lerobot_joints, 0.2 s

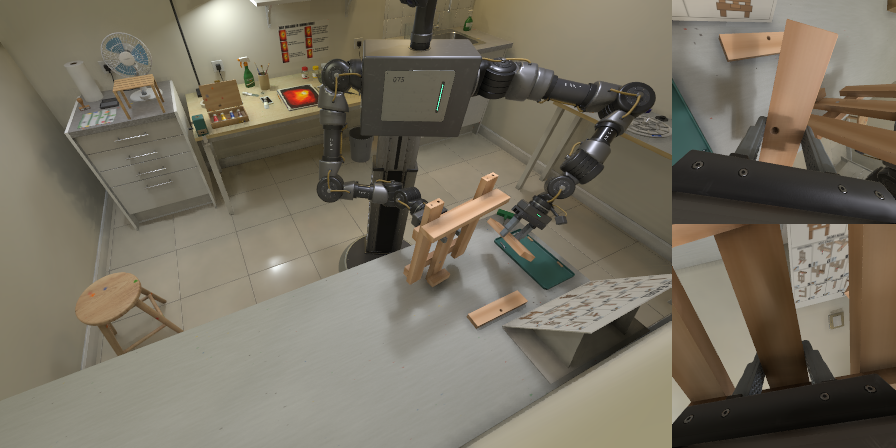R joints 27 8 -89 101 53 -24 13, 481 116 251, 83 56 1, -56 83 0, 48. L joints 81 77 -118 119 -25 -4 -57, 415 346 182, 31 -50 -81, -6 -86 51, 47. Torso joints 885. Base. Camera 1135 -186 975, -69 -6 -73, -7 100 -2
{"right_j1.pos": 26.9, "right_j2.pos": 7.9, "right_j3.pos": -88.8, "right_j4.pos": 101.1, "right_j5.pos": 52.5, "right_j6.pos": -23.5, "right_j7.pos": 13.2, "right_grip.pos": 43, "left_j1.pos": 80.9, "left_j2.pos": 76.6, "left_j3.pos": -117.5, "left_j4.pos": 119.5, "left_j5.pos": -24.9, "left_j6.pos": -3.9, "left_j7.pos": -57.3, "left_grip.pos": 43, "t1.pos": 885.5, "forward.pos": 0.0, "left.pos": 0.0, "turn_left.pos": 0.0}

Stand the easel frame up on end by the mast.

{"right_j1.pos": 26.7, "right_j2.pos": 8.0, "right_j3.pos": -88.9, "right_j4.pos": 100.3, "right_j5.pos": 52.2, "right_j6.pos": -23.0, "right_j7.pos": 13.9, "right_grip.pos": 34, "left_j1.pos": 80.4, "left_j2.pos": 67.2, "left_j3.pos": -119.1, "left_j4.pos": 118.3, "left_j5.pos": -33.6, "left_j6.pos": -15.8, "left_j7.pos": -40.3, "left_grip.pos": 34, "t1.pos": 885.2, "forward.pos": -0.1, "left.pos": 0.0, "turn_left.pos": 0.0}
